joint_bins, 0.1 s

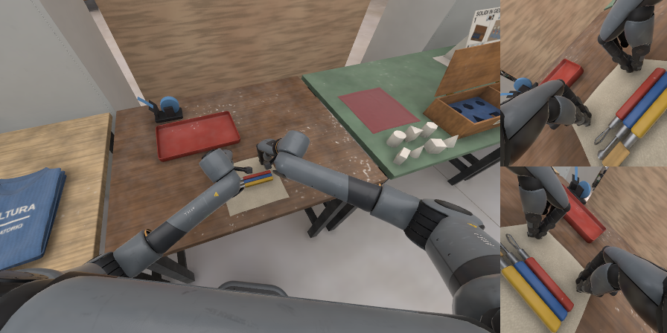R joints 42 35 -65 93 32 -47 34, 587 -3 18, 2 1 -100, 79 61 2, 0, tips 16 41 125, 24 50 125, 6 48 125, -14 43 57. L joints 8 23 -39 106 -8 -74 56, 532 130 18, 2 1 -100, -99 -16 -2, 0, tips 15 -41 125, 24 -49 125, 6 -48 125, -14 -43 56. Torso joints 710. Base. Head 6 54. Camera 121 7 635, 58 6 -81, 10 -100 0

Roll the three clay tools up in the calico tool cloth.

128 128 128 128 128 128 128 1 128 128 128 128 128 128 128 128 128 128 128 128 127 128 128 129 128 128 128 0 128 128 128 128 128 128 128 128 128 128 128 128 128 128 128 128 128 128
